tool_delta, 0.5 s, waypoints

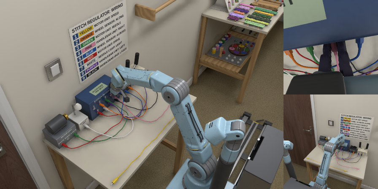R -163 1005 1088, -25 95 18, 59 0 81, 11. Base. Camera 1939, 0 67 74, 100 1 0

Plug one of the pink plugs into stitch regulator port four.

R508501505500500501489 B500500500
